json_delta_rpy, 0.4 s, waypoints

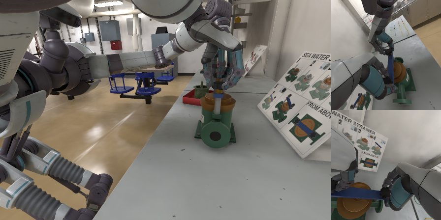R 700 -65 211, 0 1 -100, 82 -58 0, 25, tips 7 33 151, 32 77 154, 6 79 154. L 734 92 211, 1 0 -100, -15 99 -1, 25, tips 35 -31 152, 30 -80 156, 4 -73 154. Camera 574 -556 323, -8 92 -38, 100 7 -4

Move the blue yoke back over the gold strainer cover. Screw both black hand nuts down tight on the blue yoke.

{"right": {"position": {"x": -1.4, "y": 0.2, "z": 1.0}, "rotation": {"roll": -0.4, "pitch": 0.2, "yaw": -1.7}, "grip": 0.22, "thumb": {"thumb_x": 0.0, "thumb_y": -1.1, "thumb_z": 0.0}, "index": {"index_x": -0.1, "index_y": 0.8, "index_z": 0.1}, "middle": {"middle_x": 0.3, "middle_y": -0.4, "middle_z": 0.0}}, "left": {"position": {"x": -1.5, "y": 3.2, "z": 0.1}, "rotation": {"roll": 0.3, "pitch": 0.1, "yaw": -1.8}, "grip": 0.22, "thumb": {"thumb_x": 0.1, "thumb_y": 0.9, "thumb_z": 0.4}, "index": {"index_x": -0.6, "index_y": 0.2, "index_z": 0.0}, "middle": {"middle_x": -0.4, "middle_y": -1.0, "middle_z": 0.3}}}
